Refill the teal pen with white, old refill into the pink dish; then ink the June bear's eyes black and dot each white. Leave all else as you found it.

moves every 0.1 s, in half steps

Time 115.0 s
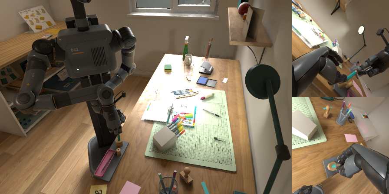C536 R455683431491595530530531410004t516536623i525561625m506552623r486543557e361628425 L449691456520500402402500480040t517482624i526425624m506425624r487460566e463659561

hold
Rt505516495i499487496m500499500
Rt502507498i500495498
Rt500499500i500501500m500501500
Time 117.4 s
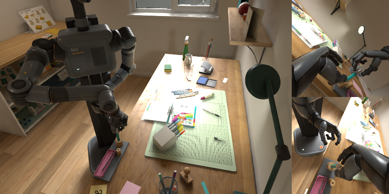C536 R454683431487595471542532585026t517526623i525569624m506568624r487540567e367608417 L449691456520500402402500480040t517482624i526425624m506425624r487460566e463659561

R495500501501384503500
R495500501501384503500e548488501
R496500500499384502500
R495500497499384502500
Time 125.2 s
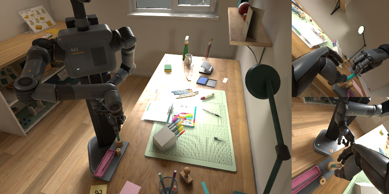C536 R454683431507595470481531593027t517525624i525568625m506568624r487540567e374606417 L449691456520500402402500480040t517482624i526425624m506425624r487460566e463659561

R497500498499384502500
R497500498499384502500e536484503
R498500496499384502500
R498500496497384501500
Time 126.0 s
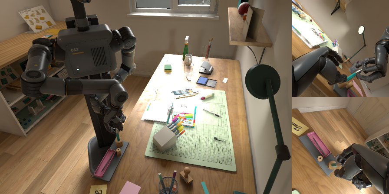C536 R454683431531595499405531503027t517525624i525568625m506568624r487540567e383599418 L449691456520500402402500480040t517482624i526425624m506425624r487460566e463659561

hold
Rt500502500i500498500m500499500
Rt500505500i500495500m500495500
Ri500495500
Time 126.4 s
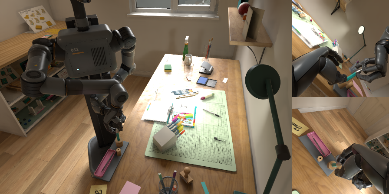C536 R454683431531595499405531503021t517528624i525565625m506566625r487540567e383599418 L449691456520500402402500480040t517482624i526425624m506425624r487460566e463659561

Rt500504500i499495500m500495500
Rt500504500i499495500m500495500
Rt500504500i499494500m500495500
Rt500504500i500499500m500495500
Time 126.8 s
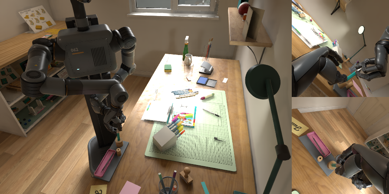C536 R454683431531595499405531504012t517531624i525561625m506559625r487540567e383599418 L449691456520500402402500480040t517482624i526425624m506425624r487460566e463659561

Rt500499500m500495500
Rm500495500
Rm500495500
R500500500500504500500t500504499i500497499m500499499
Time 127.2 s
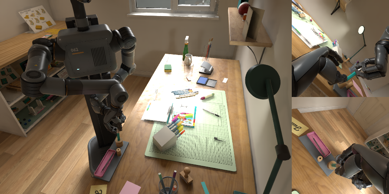C536 R454683431531595499405531504011t517530624i525561625m506555625r487540567e383599418 L449691456520500402402500480040t517482624i526425624m506425624r487460566e463659561

R500500500500540500500t501509498i500494498m500498498r500500498
R501500503500586500500t501511497m500498498r500500497
R501500505501608498500t501511497i499493498m500496498r500500497
R502500504501614498500t502512496i499492497m500496498r500500497e478516498
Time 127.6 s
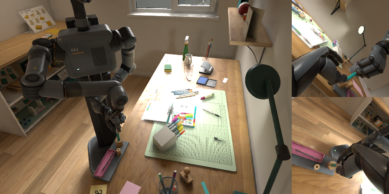C536 R454683431524595480426531559006t516534623i525561625m506553623r487540564e381603418 L449691456520500402402500480040t517482624i526425624m506425624r487460566e463659561

R502500504501616498500t502513496i499490497m500496498r500500497
R504500505503616499500t503515495i499489496m500496498r500500497
R505500503503616499500t503516494i499488496m500496498r500500497e464510497
R503500502500616500500t503518494r500500497
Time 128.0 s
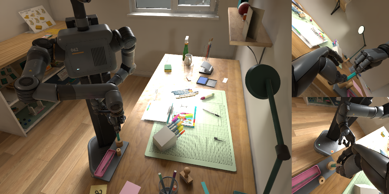C536 R454683431500595469498531595004t516535623i525560625m506551622r487540560e375605417 L449691456520500402402500480040t517482624i526425624m506425624r487460566e463659561

R503500502500616500500
R504498500501614498500t504517494r500501498
R504500498501614498500
R502500497501616498500e460504501
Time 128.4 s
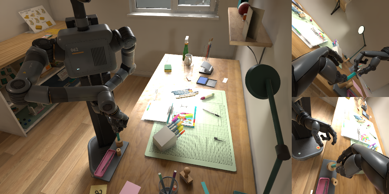C536 R455683431476595480571531563004t516535623i525560625m506551622r487541557e366607417 L449691456520500402402500480040t517482624i526425624m506425624r487460566e463659561

R501500498498616499500i499487496r500501499
R501500498498616499500
R501500498500614500500
R501500498500614500500t504517494i499487495m500498499r500501500
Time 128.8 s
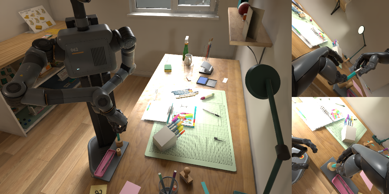C536 R454683431469595502595532496004t516535623i525560625m506551622r487542557e359611419 L449691456520500402402500480040t517482624i526425624m506425624r487460566e463659561

R499500497498616499500
R499500497498616499500
R499500497500616500500
R498500499499612502500e526542516
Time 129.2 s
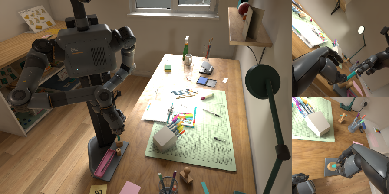C536 R455683431482595526558531425004t516535623i525560625m506551622r486543557e359622422 L449691456520500402402500480040t517482624i526425624m506425624r487460566e463659561

R500500500499576502500t505517494m500499500
R502500501499530502500
hold
hold
hold
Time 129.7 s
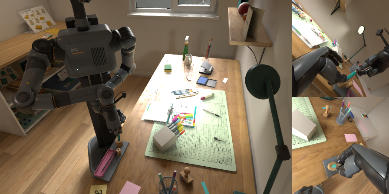C536 R455683431491595530529531409004t516535623i525560625m506551623r486543557e361625424 L449691456520500402402500480040t517482624i526425624m506425624r487460566e463659561

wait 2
R501500503t502509498i499493498m500499500
Rt500499500i500499500m500499500
Ri500501500m500501500
Rt500499500i500502500m500502500
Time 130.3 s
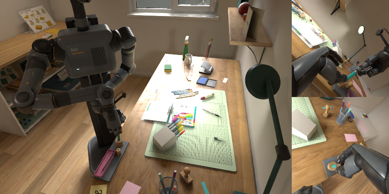C536 R455683431491595530529531409006t516533623i525561625m506551623r486543557e361625424 L449691456520500402402500480040t517482624i526425624m506425624r487460566e463659561

Rt500499500i500502500m500503500
R502500501t500498500i500503500m500504500
Rt501492500i501508499m500515501r500499504
Rt501493500i501506500m500518502r500499505
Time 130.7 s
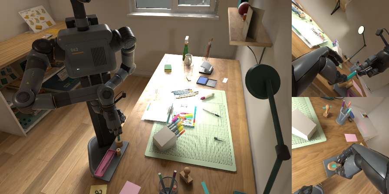C536 R455683431491595530529531410015t516530623i525566625m506557622r486543558e361625424 L449691456520500402402500480040t517482624i526425624m506425624r487460566e463659561

Rt501496500i500503500m500518502r500499505
Rm500505501r500499505
R502500501498476499500m500498500r500499504
R502500504494436499500i500499500m500496500r500499504
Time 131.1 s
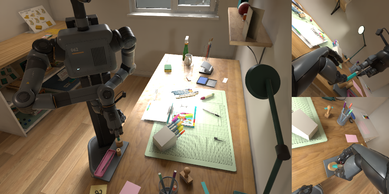C536 R455683431489595529535531412027t517526623i526569625m506570624r487541564e361625423 L449691456520500402402500480040t517482624i526425624m506425624r487460566e463659561

R501500505491406495500e472460485
R501498505493396493500
R500498504495396492500
R497500505496396491500
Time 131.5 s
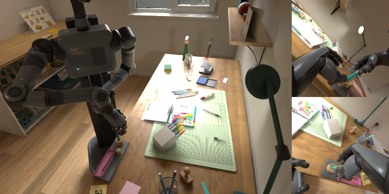C536 R455683431479597513582525449026t517526623i525568625m506568624r487540567e355616420 L449691456520500402402500480040t517482624i526425624m506425624r487460566e463659561

R498500503496396491500
R498498503499394490500
R496498502502398492500e518436483
R497500501504402493500
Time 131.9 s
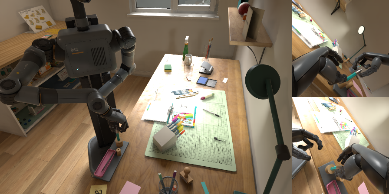C536 R454683432483598494593518532026t517526623i525568625m506568624r487540567e355605417 L449691456520500402402500480040t517482624i526425624m506425624r487460566e463659561

R498500499504404493500
R498498499506402494500
R497498501509400496500
R497500501511398497500
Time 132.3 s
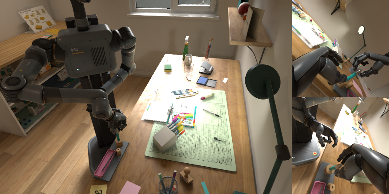C536 R454683431495599490549512587026t517526623i525568625m506568624r487540567e364605417 L449691456520500402402500480040t517482624i526425624m506425624r487460566e463659561

R500500500510396499500
R500500500509396501500e585508510
R500500500510396504500
R500500500509394505500e593490520
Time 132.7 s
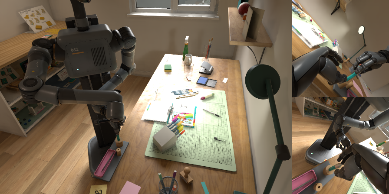C536 R454683431502600496474504596026t517526623i525568625m506568624r487540567e381607419 L449691456520500402402500480040t517482624i526425624m506425624r487460566e463659561

R500500500506406506500
R500498500504446505500
hold
R497500501499498502500
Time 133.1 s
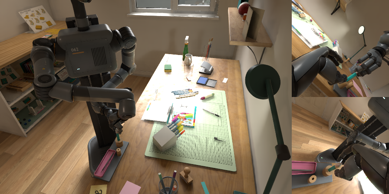C536 R455683431500600501435500576026t517526623i525568625m506568624r487540567e391606422 L449691456520500402402500480040t517482624i526425624m506425624r487460566e463659561

hold
Rt500503500i500495500m500497500
R502498501t500504500i499494500m500495500
Ri499494499
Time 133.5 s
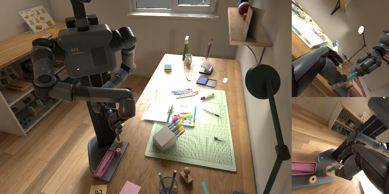C536 R454683431500600500435500576020t517528623i525564625m506566624r487540567e391606422 L449691456520500402402500480040t517482624i526425624m506425624r487460566e463659561

Rt500503500i499494499m500495500
Rt500503500i500495500m500495500
Rt500503500m500495500
Rt500499500i500501500m500495500
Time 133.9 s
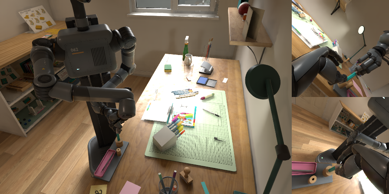C536 R454683431500600500435500576012t517531623i525559625m506560624r487540567e392606422 L449691456520500402402500480040t517482624i526425624m506425624r487460566e463659561

Rm500495500
Rm500495500
Rm500495500
R500500500500510500500t500505499i500498499m500499499
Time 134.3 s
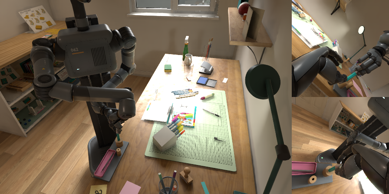C536 R454683431500600500435500576011t517530623i525560624m506554625r487540567e392606422 L449691456520500402402500480040t517482624i526425624m506425624r487460566e463659561

R500500500500544500500t500501500i500500501m500499500e473498491
R497500501500574500500t500504500i500496500m500498500
R498500499501586498500t501505499i500498499m500497499r500500499e432500482
R498500499501588498500t501513496i500494497m500493497r500500497
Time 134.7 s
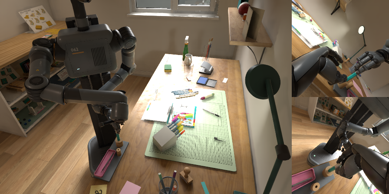C536 R454683431500600499476500597006t516532623i525559625m506551624r487540567e382606419 L449692456520500402402500480040t517482624i526425624m506425624r487460566e463659561

R497498501501588498500t503519494i499491497m500492496
R499498502501586498500t503517494i499491497r500500497e419494490
R499498502501588498500i499488496r500500497
R499498502501588498500t503515495m500496498r500500497e427482497
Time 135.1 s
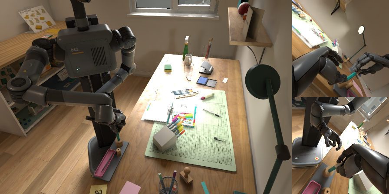C536 R454683431499600499540501592000t516536622i525560625m506546622r487540563e366605417 L449691456520500402402500480040t517482624i526425624m506425624r487460566e463659561

R499500502501588498500r500500497
R501500503501584498500t504515495i499487496r500500497e443464501
R501498503501578498500
R501498503501570498500t504516495r500501498
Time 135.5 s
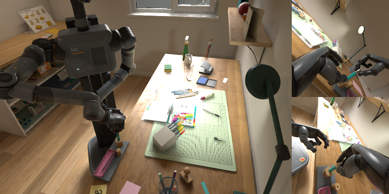C536 R454683431499600500586501551000t515536622i525560625m506545621r487540559e354598417 L449691456520500402402500480040t517482624i526425624m506425624r487460566e463659561

R501498505501568498500
R500498507501568498500
R501500505499570497500t505517494m500496498r500501499
R502500504499578497500
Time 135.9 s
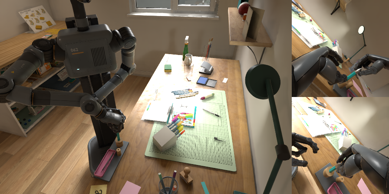C536 R454683431499600500600501502000t515536623i525559625m506544621r487542558e345608420 L449691456520500402402500480040t517482624i526425624m506425624r487460566e463659561

R502498504499584497500
R503498502499588497500
R505500503498580499500
R505498503498548499500
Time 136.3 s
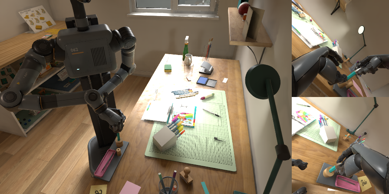C536 R454683431500600501582501443000t515536623i525559625m506544621r487542557e345627428 L449691456520500402402500480040t517482624i526425624m506425624r487460566e463659561

hold
hold
hold
R501500503500518500500
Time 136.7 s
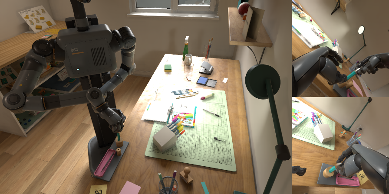C536 R455683431500600500578500438000t515536623i525559625m506544621r487542557e346629428 L449691456520500402402500480040t517482624i526425624m506425624r487460566e463659561

R502500501500536500500
R503500502500542500500e530526509
R503500502500538500500
R502498501499524502500
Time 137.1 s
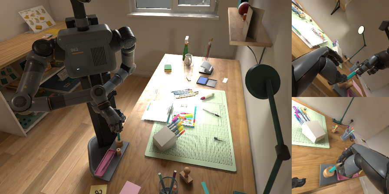C536 R455683431500600501561500421000t515536623i525559625m506544621r487542557e351634430 L449691456520500402402500480040t517482624i526425624m506425624r487460566e463659561

hold
hold
R503500502500518500500t506517494i499487495m500498499r500501499
R503500502500536500500
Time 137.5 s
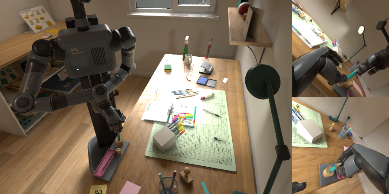C536 R455683431500600500551500414000t515536623i525559625m506543621r486543557e353636431 L449691456520500402402500480040t517482624i526425624m506425624r487460566e463659561

R503500499500542500500
R503500499500540500500
R502500501500524500500
hold
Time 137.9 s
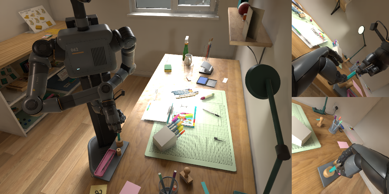C536 R455683431500600501528500404000t515536623i525559625m506543621r486543556e359641435 L449691456520500402402500480040t517482624i526425624m506425624r487460566e463659561

R500500500499502502500
Rt508517494i499486495
hold
R502500501500504500500
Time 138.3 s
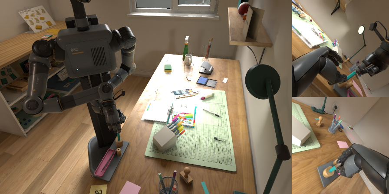C536 R455683431500600500527500404000t515536623i525560625m506543621r486543556e359641435 L449691456520500402402500480040t517482624i526425624m506425624r487460566e463659561

R502500501500518500500
R502500501500534500500e530516512
R503500502500542500500
R503500499500540500500
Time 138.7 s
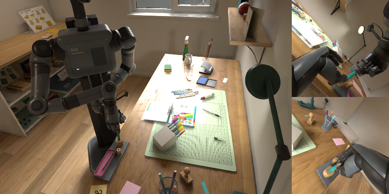C536 R455683431500600500510500401000t515536623i525560625m506543621r486543556e365644437 L449691456520500402402500480040t517482624i526425624m506425624r487460566e463659561

R503500499500524500500
R502502501
hold
hold
